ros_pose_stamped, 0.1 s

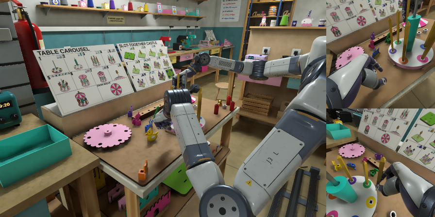R 653 -63 143, -17 43 -89, 93 37 0, 0, tips 15 36 124, 16 56 125, 7 44 64, -10 41 57, -21 41 52. L 504 188 88, -6 -37 -93, -98 18 0, 11, tips 15 -28 125, 15 -65 126, 6 -43 74, -10 -40 66, -22 -39 59. Base. Camera 106 754 471, 57 -72 -39, -78 -62 0
right_pose: {position: {x: 0.6527, y: -0.0627, z: 0.1432}, orientation: {x: -0.543, y: -0.805, z: -0.134, w: 0.198}}
right_gripper: {position: 0.0000}
right_thumb: {thumb_x: 0.0149, thumb_y: 0.0357, thumb_z: 0.1241}
right_index: {index_x: 0.0160, index_y: 0.0561, index_z: 0.1254}
right_middle: {middle_x: 0.0066, middle_y: 0.0437, middle_z: 0.0643}
right_ring: {ring_x: -0.0096, ring_y: 0.0414, ring_z: 0.0570}
right_little: {little_x: -0.0213, little_y: 0.0408, little_z: 0.0515}
left_pose: {position: {x: 0.5040, y: 0.1878, z: 0.0878}, orientation: {x: 0.627, y: -0.755, z: 0.122, w: 0.144}}
left_gripper: {position: 0.0108}
left_thumb: {thumb_x: 0.0151, thumb_y: -0.0282, thumb_z: 0.1248}
left_index: {index_x: 0.0151, index_y: -0.0648, index_z: 0.1256}
left_middle: {middle_x: 0.0059, middle_y: -0.0434, middle_z: 0.0745}
left_ring: {ring_x: -0.0103, ring_y: -0.0401, ring_z: 0.0662}
left_little: {little_x: -0.0217, little_y: -0.0394, little_z: 0.0592}
base: {forward: 0.0000, left: 0.0000, turn_left: 0.000}

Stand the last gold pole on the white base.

right_pose: {position: {x: 0.6173, y: -0.0711, z: 0.1302}, orientation: {x: -0.493, y: -0.835, z: -0.123, w: 0.210}}
right_thumb: {thumb_x: 0.0158, thumb_y: 0.0437, thumb_z: 0.1220}
right_index: {index_x: 0.0169, index_y: 0.0476, index_z: 0.1225}
right_middle: {middle_x: 0.0066, middle_y: 0.0447, middle_z: 0.0628}
right_ring: {ring_x: -0.0106, ring_y: 0.0422, ring_z: 0.0563}
right_little: {little_x: -0.0210, little_y: 0.0409, little_z: 0.0513}
left_pose: {position: {x: 0.5038, y: 0.1879, z: 0.0879}, orientation: {x: 0.627, y: -0.755, z: 0.122, w: 0.144}}
left_gripper: {position: 0.0106}
left_thumb: {thumb_x: 0.0149, thumb_y: -0.0284, thumb_z: 0.1248}
left_index: {index_x: 0.0150, index_y: -0.0645, index_z: 0.1256}
left_middle: {middle_x: 0.0057, middle_y: -0.0435, middle_z: 0.0747}
left_ring: {ring_x: -0.0104, ring_y: -0.0402, ring_z: 0.0663}
left_little: {little_x: -0.0215, little_y: -0.0393, little_z: 0.0592}
base: {forward: 0.0000, left: -0.0001, turn_left: 0.000}
